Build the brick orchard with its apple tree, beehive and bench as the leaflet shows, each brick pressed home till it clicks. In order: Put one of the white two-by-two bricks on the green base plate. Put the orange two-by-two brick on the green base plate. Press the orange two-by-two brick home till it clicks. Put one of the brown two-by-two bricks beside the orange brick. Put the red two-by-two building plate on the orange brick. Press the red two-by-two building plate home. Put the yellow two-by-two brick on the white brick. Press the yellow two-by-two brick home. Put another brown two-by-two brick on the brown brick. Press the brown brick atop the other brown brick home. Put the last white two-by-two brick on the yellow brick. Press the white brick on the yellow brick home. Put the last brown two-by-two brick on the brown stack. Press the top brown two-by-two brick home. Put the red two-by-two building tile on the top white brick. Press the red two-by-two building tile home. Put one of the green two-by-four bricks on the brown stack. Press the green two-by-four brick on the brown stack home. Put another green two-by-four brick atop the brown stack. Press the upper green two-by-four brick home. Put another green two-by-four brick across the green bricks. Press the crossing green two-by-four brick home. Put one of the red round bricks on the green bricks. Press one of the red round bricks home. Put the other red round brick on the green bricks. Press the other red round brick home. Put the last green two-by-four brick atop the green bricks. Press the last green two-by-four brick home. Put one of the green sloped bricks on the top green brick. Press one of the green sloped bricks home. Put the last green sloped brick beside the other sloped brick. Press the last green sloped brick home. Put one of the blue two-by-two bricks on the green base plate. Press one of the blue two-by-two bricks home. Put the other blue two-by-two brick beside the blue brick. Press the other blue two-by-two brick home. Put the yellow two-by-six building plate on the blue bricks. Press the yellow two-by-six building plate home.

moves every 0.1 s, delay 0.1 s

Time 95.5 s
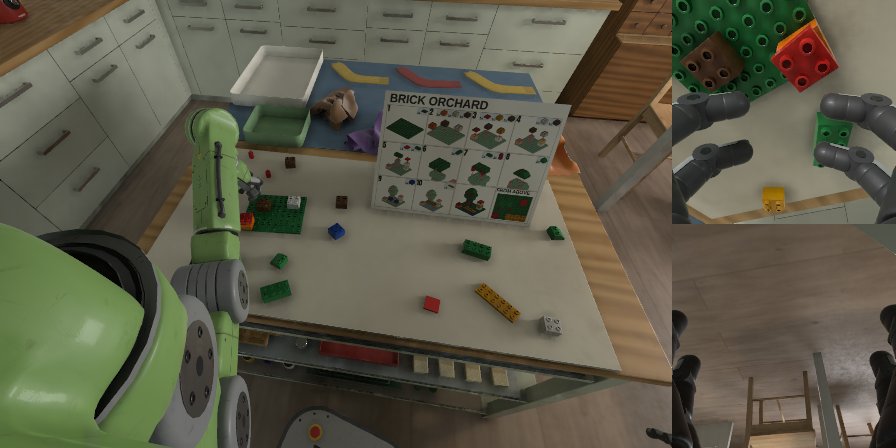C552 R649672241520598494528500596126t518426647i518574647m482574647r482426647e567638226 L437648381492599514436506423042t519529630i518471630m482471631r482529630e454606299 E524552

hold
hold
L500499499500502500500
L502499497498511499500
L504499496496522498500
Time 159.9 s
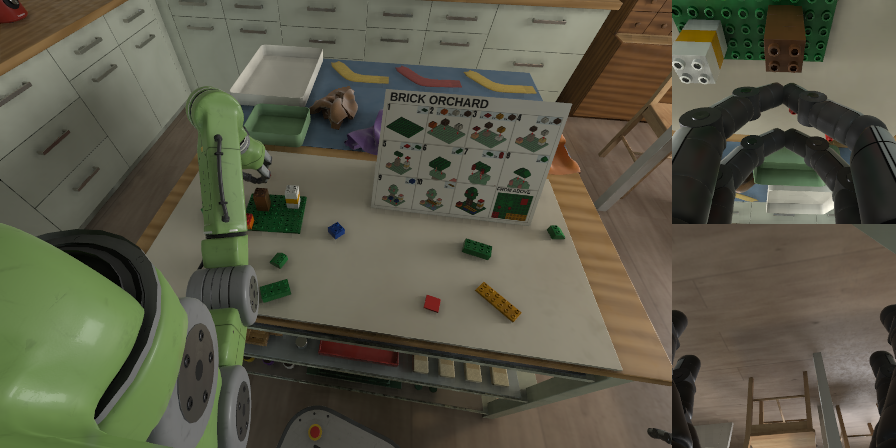C552 R649671241520598494528500596126t518426647i518574647m482574647r482426647e566635226 L451629392503591541400500508000t519504646i518494647m482496646r482506646e456614302 E524552

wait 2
Lm500516492r500484492
Lt500500501i500507497m500505498r500495498
Lt500524507i500479506m500478506r500521506
Lt500548505i500451505m500456506r500549505
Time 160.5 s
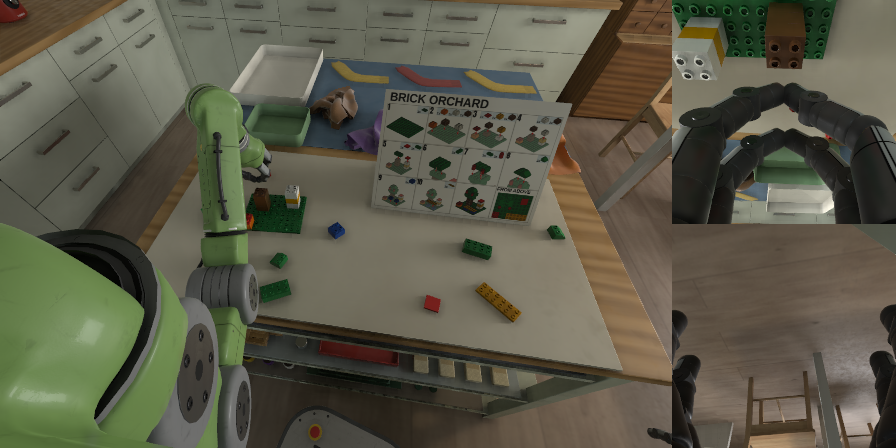C552 R649671241520598494528500596126t518426647i518574647m482574647r482426647e566635226 L451629392503591541400500508000t519506648i518494647m482495647r482507647e456613302 E524552

Lt500560499i500437500m500440501r500559501
Lt500544494i500453495r500542497
Lt500524494i500473493m500469493r500527494
Lt500508497
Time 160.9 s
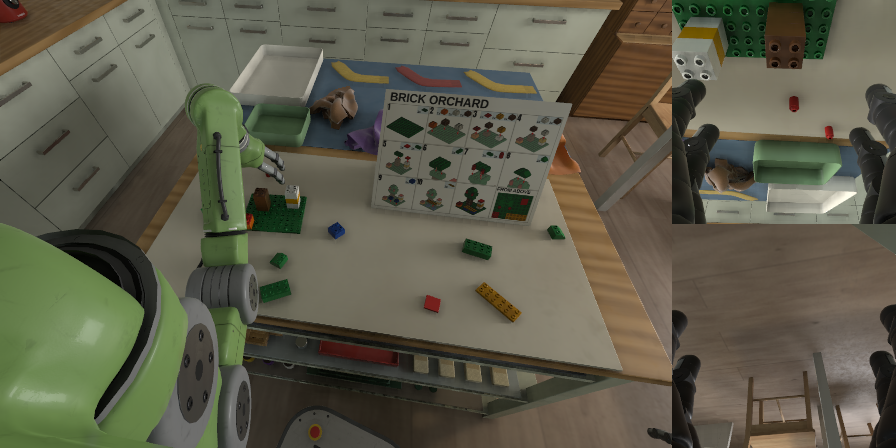C552 R649671241520598494528500596126t518426647i518574647m482574647r482426647e566635226 L451629392503591541400500508119t519568649i518434649m482437650r482564650e456613302 E524552

Lt500503499
Lt500502499
hold
L500499498t500495500i500503500m500503500r500498499
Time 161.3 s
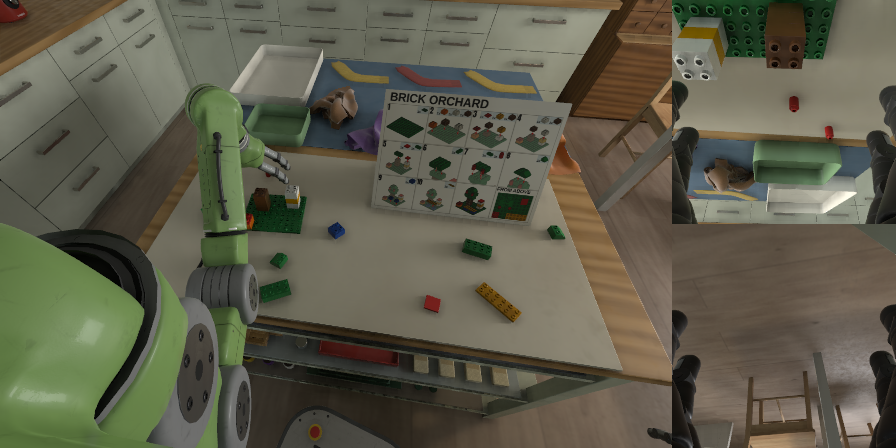C552 R649671241520598494528500596126t518426647i518574647m482574647r482426647e566635226 L451629392503591541400500508126t519574647i518427647m482427646r482573647e456613302 E524552

L505500495499500500500t500487500i500509500m500509500r500492499
L512501491t500488500i500512500m500512500r500489499
L525503484497502501500t500491500i500511500m500511500r500489500
L536505475496503501500t500494500i500511500m500511500r500488500
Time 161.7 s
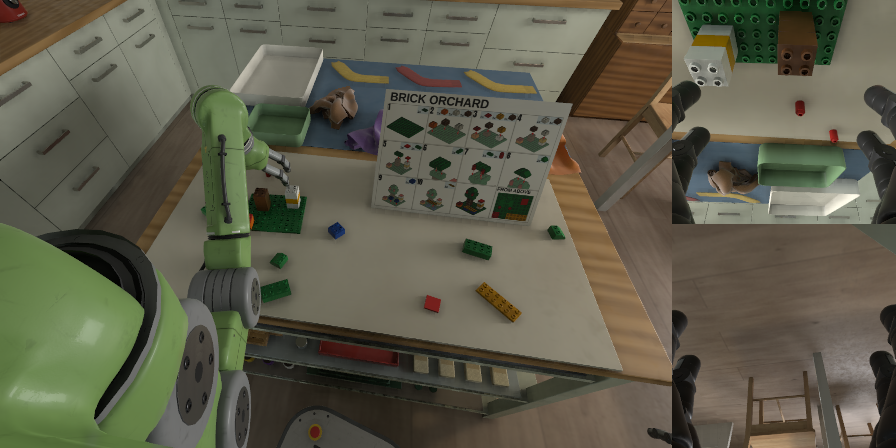C552 R649671241520598494528500596126t518426647i518574647m482574647r482426647e566635226 L457630388503592539400500509106t519560647i518439647m482439647r482562647e458614299 E524552

L546507469495504500500i500511500m500512500r500488500e516504482
L552507465494504500500t500496500i500511500m500512500r500488500e516504482
Re500500500 L554508464493505501500t500494499i500511499m500512498r500488498e516499481
L555509463492505501500t500493499i500512494m500512493r500488493
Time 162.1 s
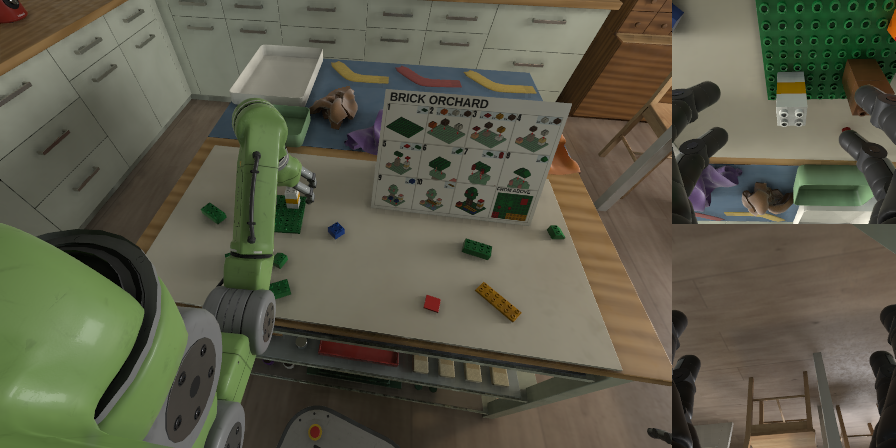C552 R649671241520598494528500596126t518426647i518574647m482574647r482426647e566635226 L475633376504594533401499514089t519555647i518450647m482451647r482549647e463616293 E524552

L555509463492504500500t500492500i500512490m500513488r500487488
L555509463493504500500t500491498i500513485m500512486r500488486
L555509463493505501500t500491494i500510489m500509490r500491490
L555509464493505501500t500491491i500503494m500503495r500497495
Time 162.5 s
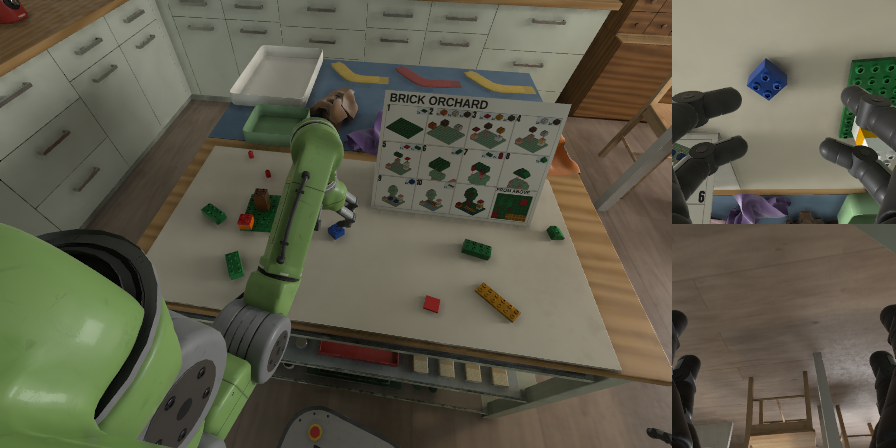C552 R649672241520598494528500596126t518426647i518574647m482574647r482426647e566636226 L501638359503597522402499521058t519542644i518469632m482469632r482531632e470613283 E524552

L555509464493505500500t500491488i500502498m500502499r500498499
L554510463493505500500t500489493i500502500m500502500r500498500e516496498
L554510463493504501500t500494501i500507498m500506498r500494498e520500501
L555510463493504501500t500502500i500501500m500499500r500499500
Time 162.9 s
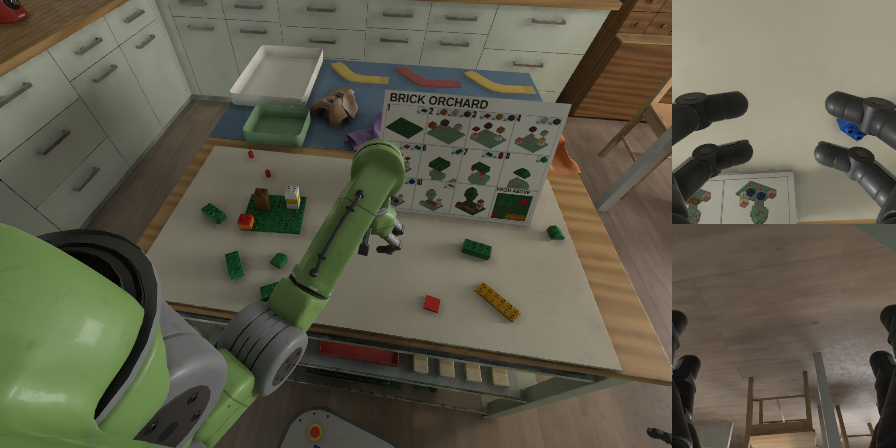C552 R649671241520598494528500596126t518426647i518574647m482574647r482426647e566636226 L524641343502599513404499527043t519531635i518472630m482473630r482528630e477611282 E524552

L555511464493505501500t500499495m500498500r500501500
L553513464494505501500t500499496i500501500m500501500r500499500
L549515467494504501500t500496497i500506498m500506498r500495498
L542516471494503500500t500502500i500499500m500500501r500501500
